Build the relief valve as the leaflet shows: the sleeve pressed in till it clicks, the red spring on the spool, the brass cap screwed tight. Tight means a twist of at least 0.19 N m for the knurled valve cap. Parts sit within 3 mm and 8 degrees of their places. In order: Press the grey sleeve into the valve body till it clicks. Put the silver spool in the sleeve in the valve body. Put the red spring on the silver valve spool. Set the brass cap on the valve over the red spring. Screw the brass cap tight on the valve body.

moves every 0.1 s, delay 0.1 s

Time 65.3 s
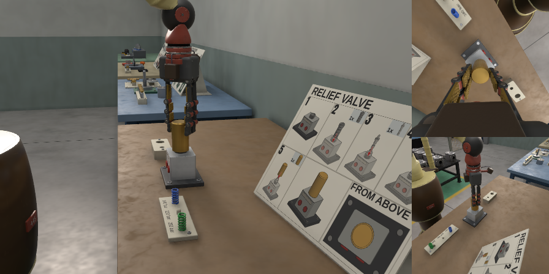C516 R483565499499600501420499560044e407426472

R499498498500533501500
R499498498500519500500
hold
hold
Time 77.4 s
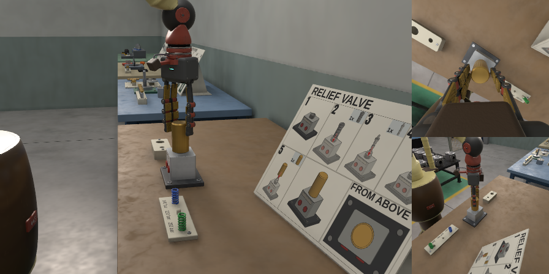C516 R483565498499600501585501447054e407426472

R499498499500448499500
R499498499500447499500
R499499499500447499500
R499498499500448499500
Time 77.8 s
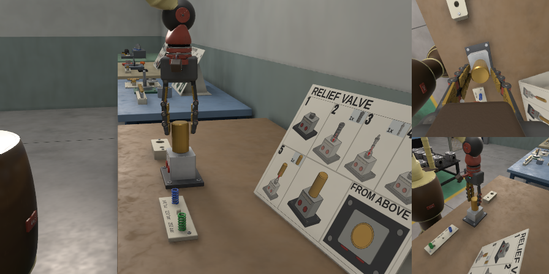C516 R483565498499600501598501521054e407426472

R499498499500448499500
R499498499500447499500
R499498499500447499500
R499498499501448499500
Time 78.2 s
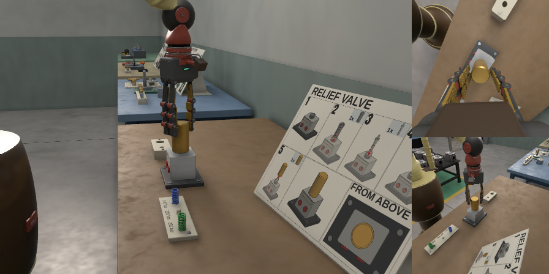C516 R483565498500600500555500583054e407426472

R499498499501449500500
R499499499500457500500
R499499499500467499500
R499499499500481499500
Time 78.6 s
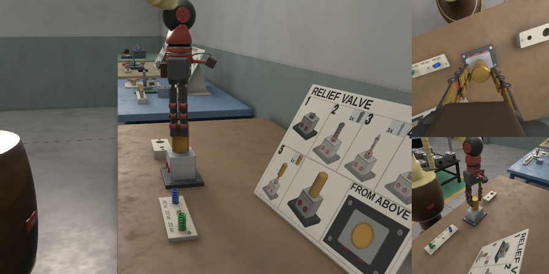C516 R483565499499600501495499600054e407427472

hold
hold
R499498499500501500485
hold
hold
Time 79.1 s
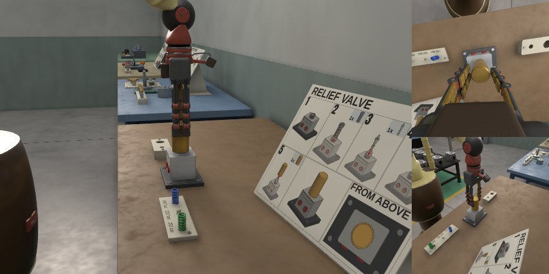C516 R483565499499600500489499599053e407426472

hold
hold
hold
hold
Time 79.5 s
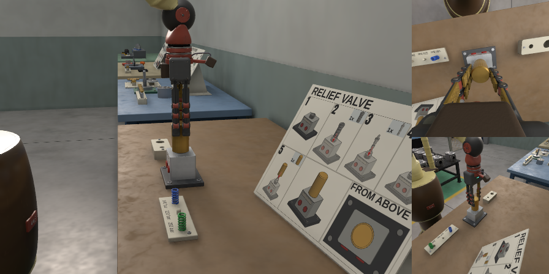C516 R483565498499600500490499599044e407426472

R498498499500500500493
R498498499500502500504
R498498499500512500500
R499498499500525501500
R499498499500538501500
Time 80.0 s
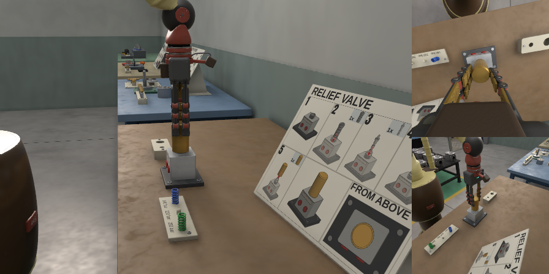C516 R483565498499600500507500600044e407426472

R498498499500547501500
R498498499500552500500
R498498499500553501500
R499498499500553501500
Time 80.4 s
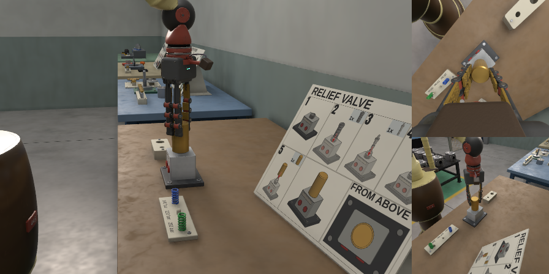C516 R483565498500600500565500576044e407426472

R499498499500552501500
R499498500500552501500
R499498500501553501500
R499498500501553501500
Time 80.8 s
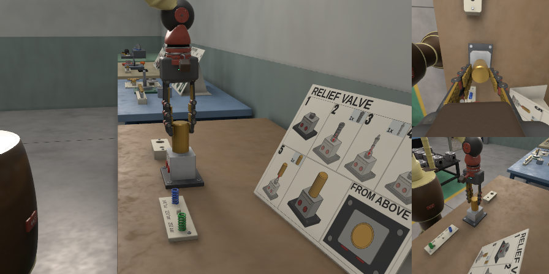C516 R483565498500600500600500509044e407426472

R499498500501553501500
R500498500500553502500
R500498500501552502500
R500498500501552501500
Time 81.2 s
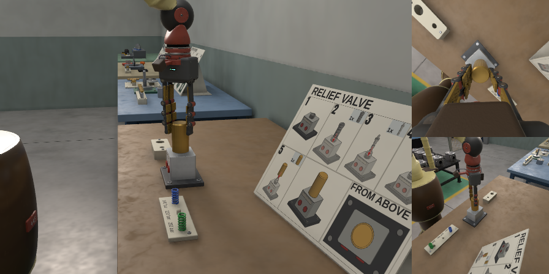C516 R483565498499600500577500437044e407427473

R500499499501553500500
R500499499501553500500
R500499499501553500500
R500499499501553501500
